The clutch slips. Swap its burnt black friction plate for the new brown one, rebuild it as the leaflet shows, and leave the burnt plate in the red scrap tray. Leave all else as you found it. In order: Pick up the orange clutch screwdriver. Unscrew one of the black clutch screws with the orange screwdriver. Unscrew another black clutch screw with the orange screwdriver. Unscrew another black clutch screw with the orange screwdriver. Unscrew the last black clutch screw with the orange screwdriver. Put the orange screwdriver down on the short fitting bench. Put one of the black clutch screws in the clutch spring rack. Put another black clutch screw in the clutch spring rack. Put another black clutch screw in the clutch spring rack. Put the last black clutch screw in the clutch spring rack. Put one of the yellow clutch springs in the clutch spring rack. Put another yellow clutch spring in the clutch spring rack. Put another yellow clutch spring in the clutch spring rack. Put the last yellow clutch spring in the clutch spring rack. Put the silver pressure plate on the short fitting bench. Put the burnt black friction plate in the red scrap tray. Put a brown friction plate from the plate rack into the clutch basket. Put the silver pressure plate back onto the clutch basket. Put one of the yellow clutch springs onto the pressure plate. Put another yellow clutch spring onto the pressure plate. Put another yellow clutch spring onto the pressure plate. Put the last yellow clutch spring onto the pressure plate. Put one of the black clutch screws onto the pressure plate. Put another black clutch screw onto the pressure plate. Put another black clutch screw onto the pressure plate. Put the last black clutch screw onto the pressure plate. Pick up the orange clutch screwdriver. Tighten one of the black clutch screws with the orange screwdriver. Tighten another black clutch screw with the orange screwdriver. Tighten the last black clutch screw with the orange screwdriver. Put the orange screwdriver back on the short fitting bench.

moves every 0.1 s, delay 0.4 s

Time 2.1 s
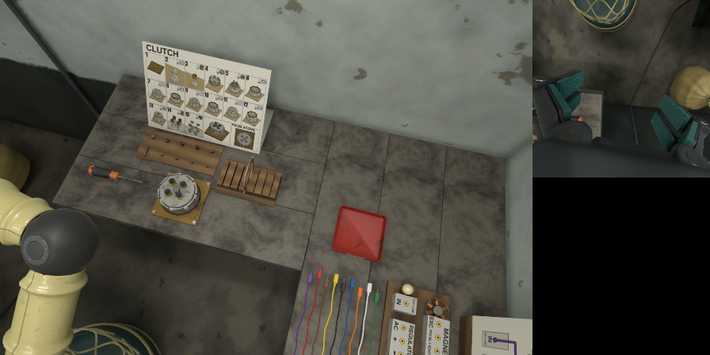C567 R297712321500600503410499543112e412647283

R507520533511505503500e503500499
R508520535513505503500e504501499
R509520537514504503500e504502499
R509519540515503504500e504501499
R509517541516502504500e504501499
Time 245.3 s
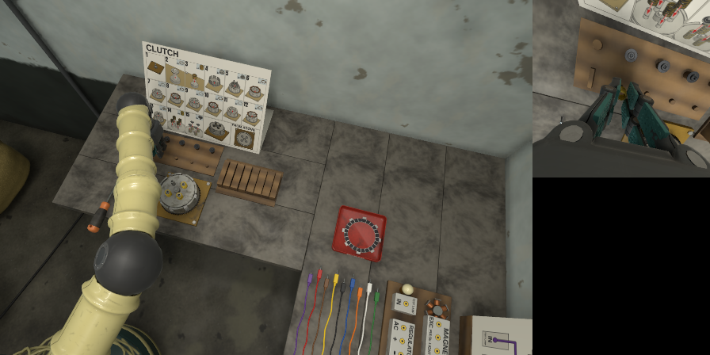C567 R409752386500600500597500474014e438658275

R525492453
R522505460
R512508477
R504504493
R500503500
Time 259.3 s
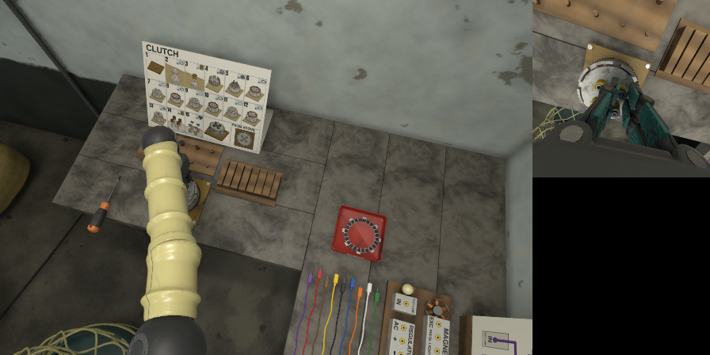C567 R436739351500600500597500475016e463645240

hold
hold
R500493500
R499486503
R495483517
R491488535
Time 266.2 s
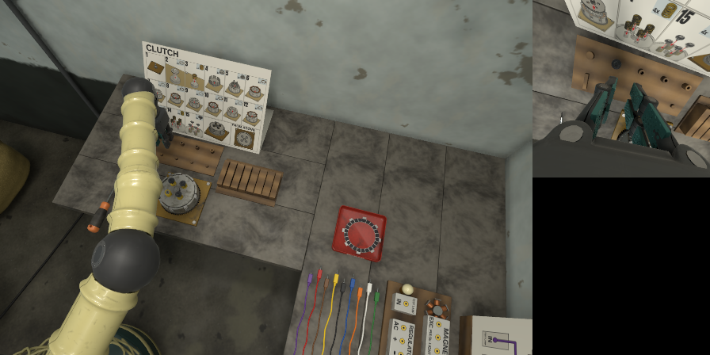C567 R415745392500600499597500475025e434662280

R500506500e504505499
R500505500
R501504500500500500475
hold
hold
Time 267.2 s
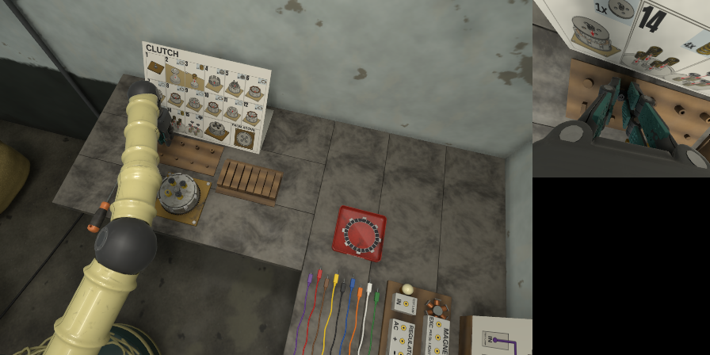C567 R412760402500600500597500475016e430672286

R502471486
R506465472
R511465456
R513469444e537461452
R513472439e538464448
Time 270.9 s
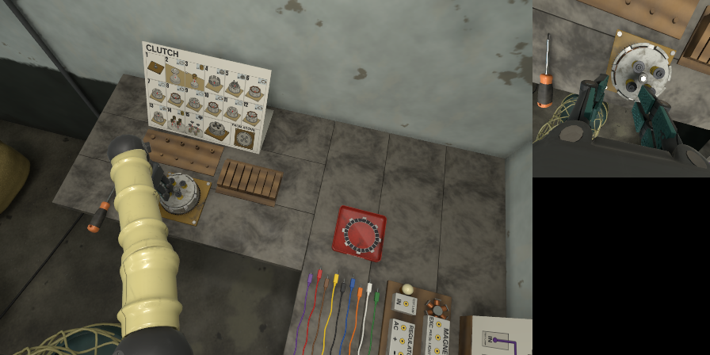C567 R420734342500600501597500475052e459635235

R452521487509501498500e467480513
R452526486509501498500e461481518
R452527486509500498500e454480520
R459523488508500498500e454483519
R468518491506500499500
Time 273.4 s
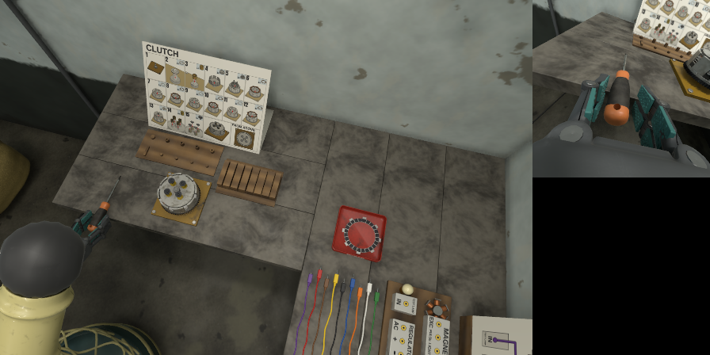C567 R365763327524540588596500473050e412637276

R500499500504501499460
R502499499501500499460
R500500500500500499460
R499500500500500500464
R500500500
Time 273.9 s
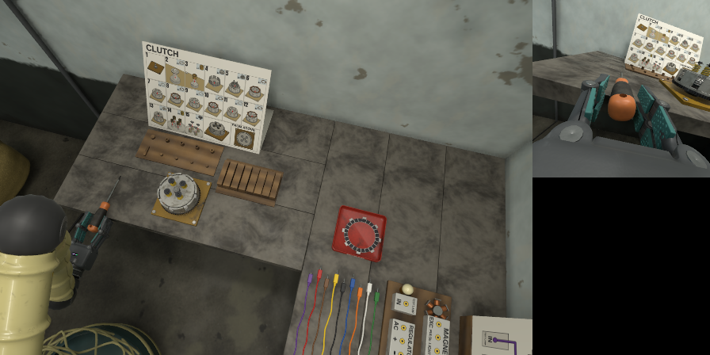C567 R364765327526506596597500474050e393651291

hold
hold
hold
R500481501494501501500
R501461502488501503500
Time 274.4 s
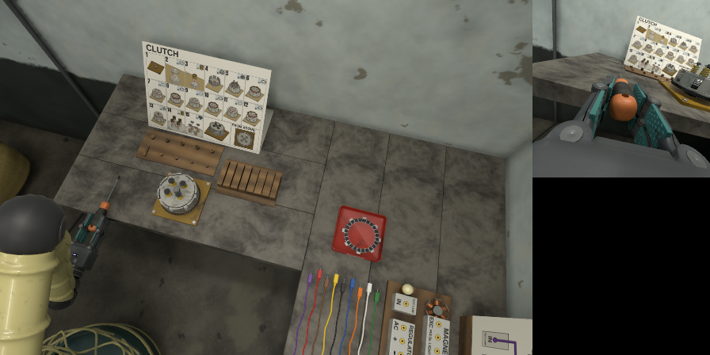C567 R365765327526505596597500474031e393651291

R503450501484500504500e532425438
R506450501482500504500e537429427
R509451505481500505500
R510450507480500506500
R512450508479500506500
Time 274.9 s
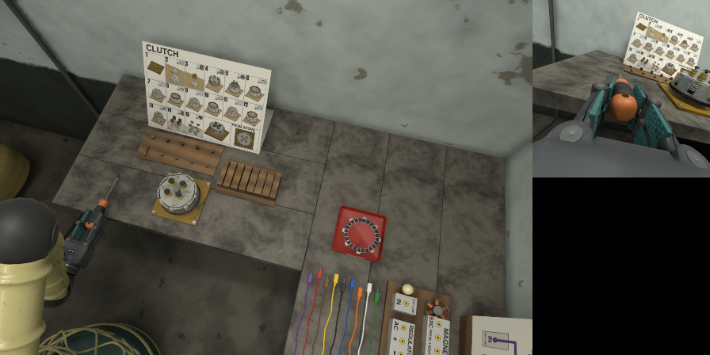C567 R365757328527513595596500473031e396639283

R512458508481500505500e509461428
R510466509484500505500e498471446
R509472510486500504500e485476459
R510471510487500503500e481479465
R510472509487500503500e496489474
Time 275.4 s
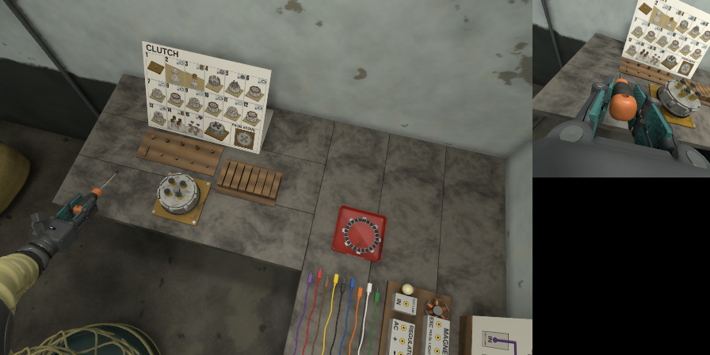C567 R370731330525548584596498472031e411605241

R513473511487501504500e522502485
R516476512487501504500e545515495
R517478511487500504500e557526503
R518477511485501504500e559532508
R529472514480502505500e554536514
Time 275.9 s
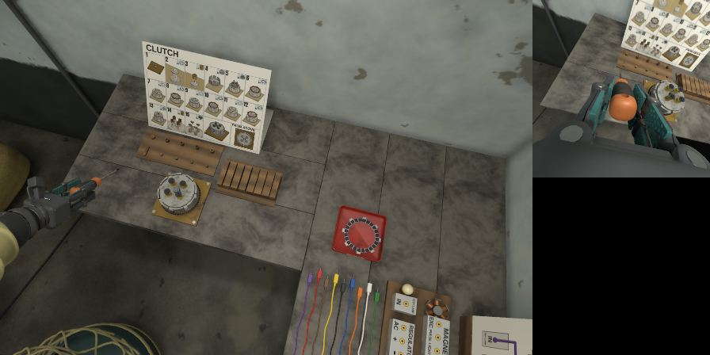C567 R375715335521571567596498473031e407593218

R543468517474502507500e543535520
R553471516472502508500e532533524
R558479512474503507500e522529527
R562490503479505505500
R562501492485506503500
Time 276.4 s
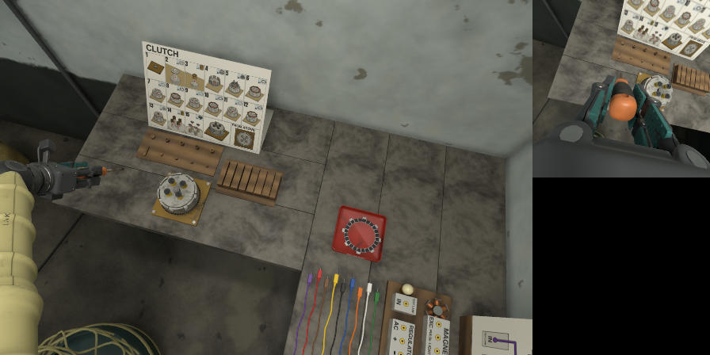C567 R386701341515589544596498471031e435607220

R552512485492506502500
R538520485496506500500
R520517491
R506506497
hold
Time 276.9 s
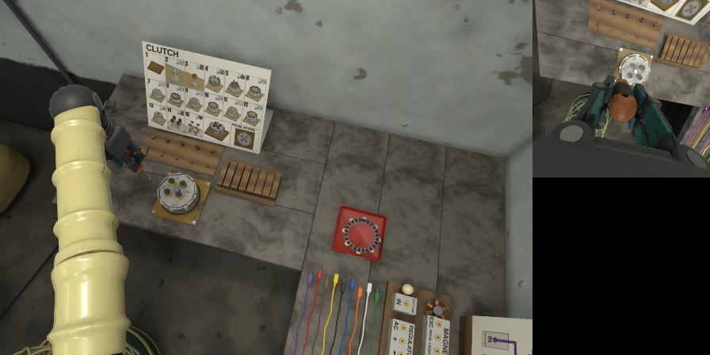C567 R414691346504600505594498467031e449621228

R499499499
hold
hold
R493503506501500501500
R487505511
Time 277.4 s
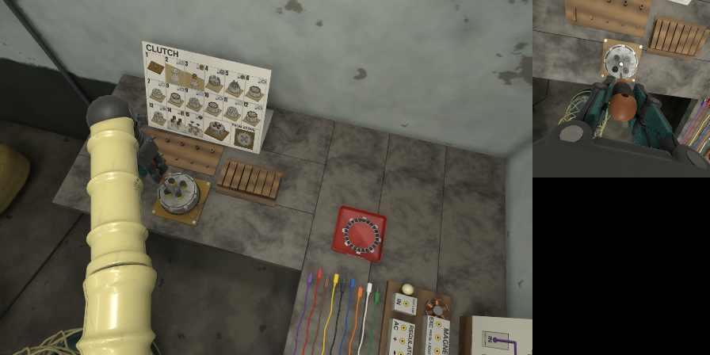C567 R428697341503600500592497461031e454623225

R489508509
R494508502
R499505498
hold
hold
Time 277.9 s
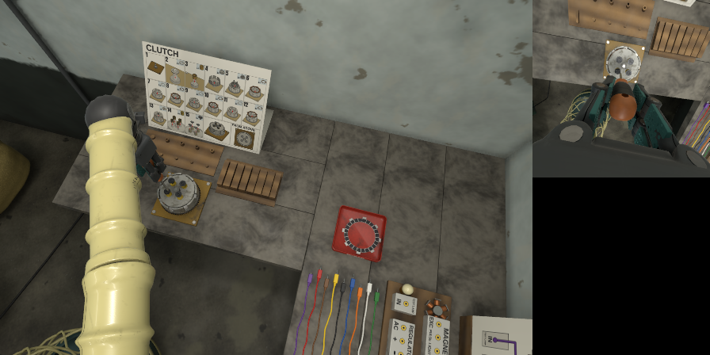C567 R425698343502600500592498461031e453624227

R500505500
hold
R500501499e504504500
R500498499e503503499
R500497499
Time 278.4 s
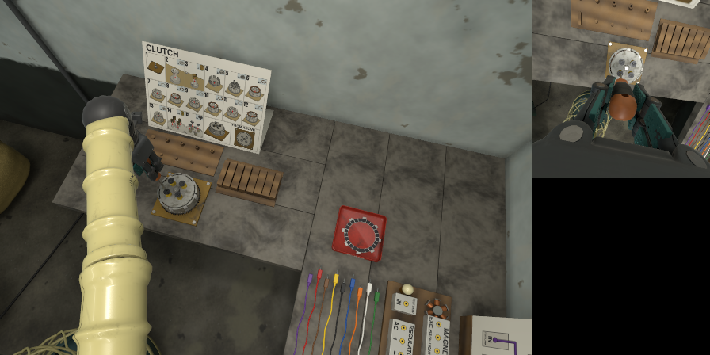C567 R424700344503600501592498461031e452624228

R499498499
R498503499
R499507499
hold
R500505500
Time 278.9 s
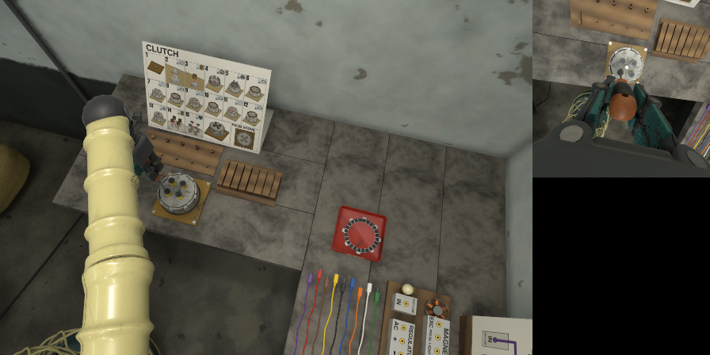C567 R424699343502600500592498461031e453624228

hold
hold
R500501500
R500498500
R501497501
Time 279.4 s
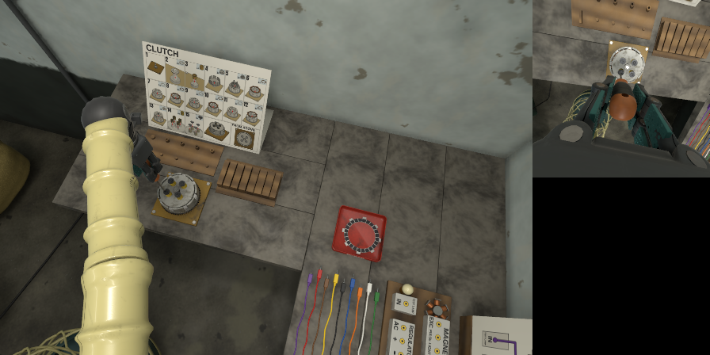C567 R423700343502600501592498461031e453624228

R502498502
R501503501
R499507500
hold
R499503499500500499500
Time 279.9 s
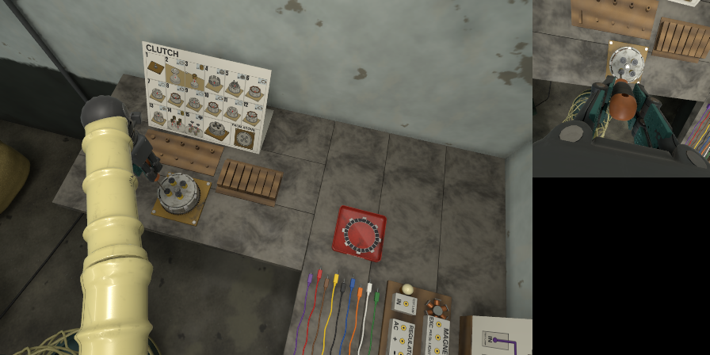C567 R423699343502600500592498461031e452624228

R500503500
hold
hold
R500503500500504500500
R500503500500525500500
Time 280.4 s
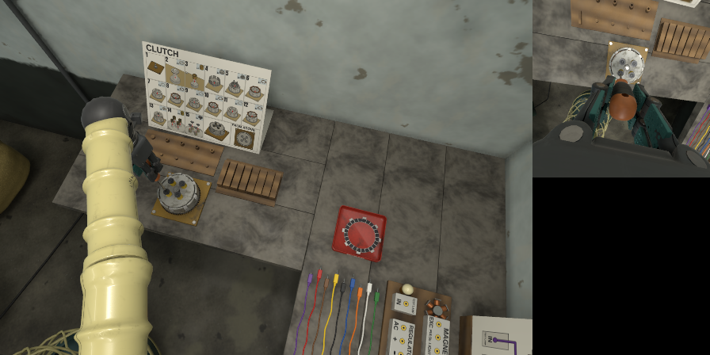C567 R423700343503600501592498461031e453624228

R499503501499546500500
R499503502499557500500e473480505
R499504502499559499500
R500504501499559500500
R500504501499559500500
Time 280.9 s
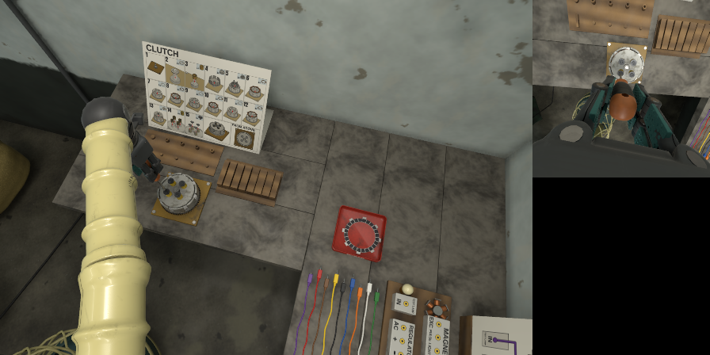C567 R423700343502600501585499448031e451623228

R500503501499559499500
R500503501499559499500e464482507
R501503501499558499500
R501503500499558500500
R501503500499559500500
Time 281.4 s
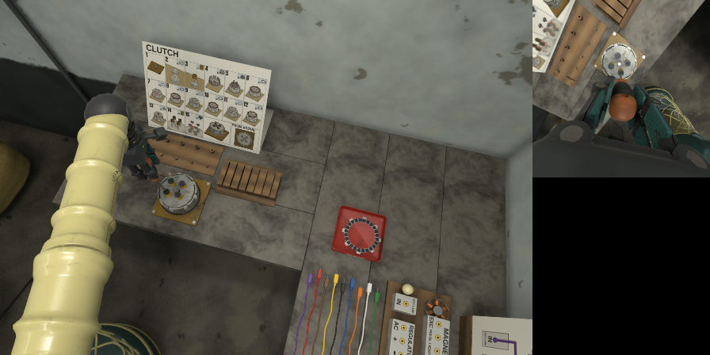C567 R423700344500600499494499400031e435611229

R501503499498559500500
R501503499498559500500
R500503499498559500500
R499503498499558499500
R499503498499559499500
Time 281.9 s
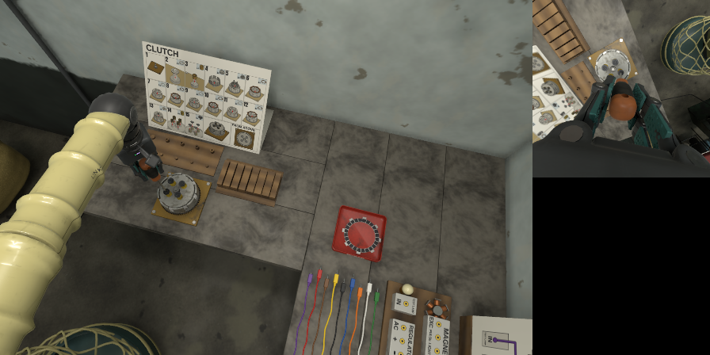C567 R424700344498600499409498458031e416602232

R500503498499559500500
R500503499498559500500
R500503499498559500500
R499503499499557499500
R499503498499553499500e462507514
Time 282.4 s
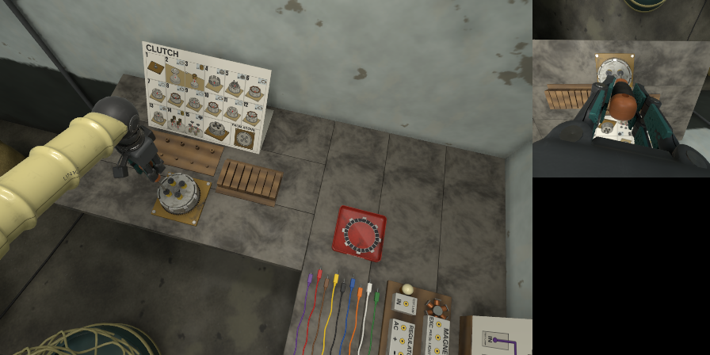C567 R424700344497600501415497553031e392597237

R499503499499549499500e480504507
R500500500498538500500e498500500
R501496500499519500500e508498496
R502494501499495500500e518496492
R500494501499467500500e534494488
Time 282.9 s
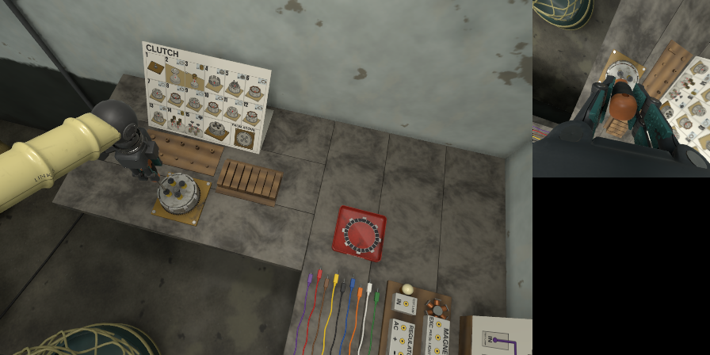C567 R424701343498600504515497599031e368599244

R500497502500449500500
R501500502500443501500
R500499502500442501500
R500499502500442501500
R500499501500442500500
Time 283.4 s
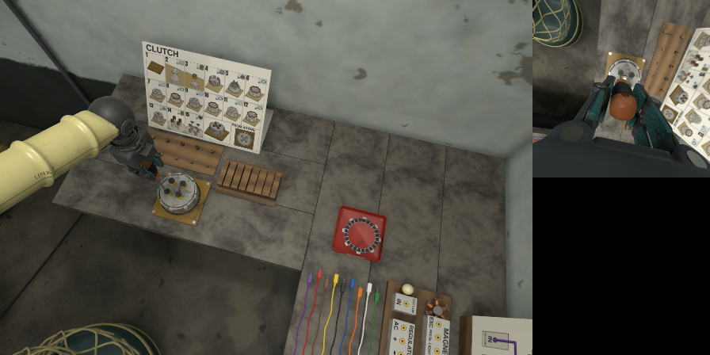C567 R424699343500600502526498597031e375598241

R499500501501442500500
R498500501501442501500e548511491
R499500500500443501500
R500500501500442500500
R499499501500443500500e539517496
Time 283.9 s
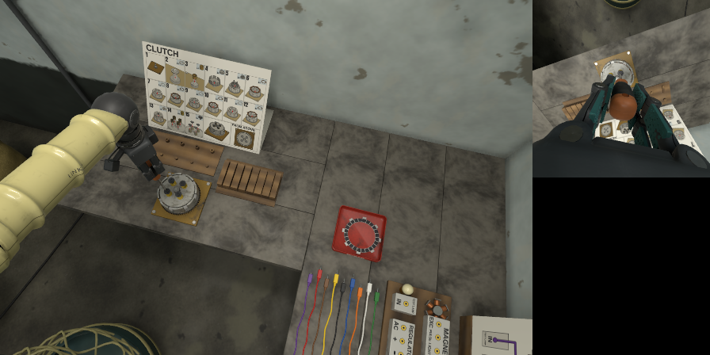C567 R425699344497600500435498576031e401599235

R498499500500443500500
R499500499500442500500
R499500499500442500500
R498500500500442500500e534521498
R499500499500442500500
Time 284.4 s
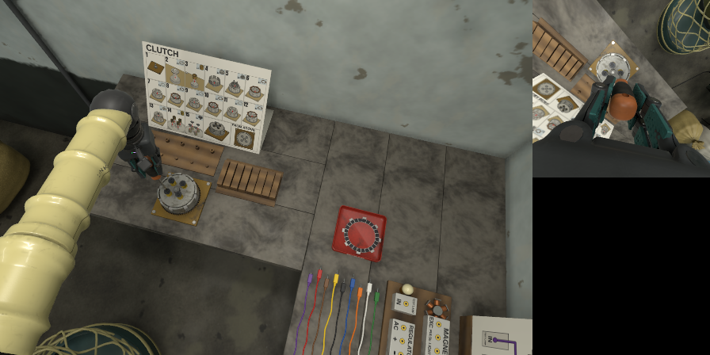C567 R425699345498600498403498478031e424606231

R500500498500442501500
R499500498500442501500
R498500499500442500500e526523499
R499500499500443500500
R501500499500443500500
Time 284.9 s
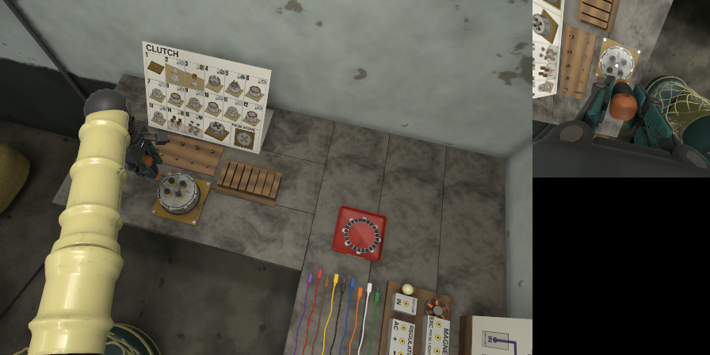C567 R424699345501600498475498403031e442616230

R500501498500453500500
R498506498500475500500
R498507499500493500500
R498505499
hold
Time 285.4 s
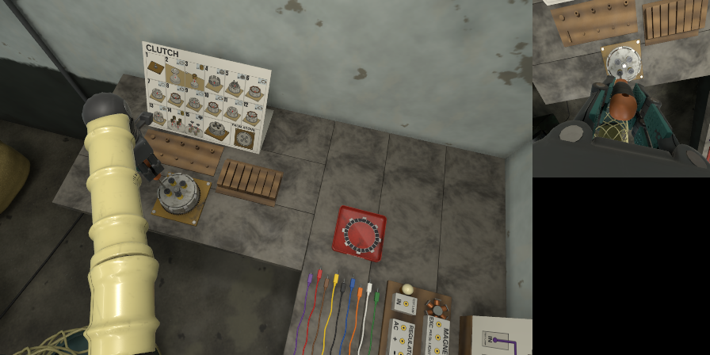C567 R424699344503600500580498441031e455628229

hold
hold
R499502500499523500500e493494503
R499502501499546500500
R499502501498556500500
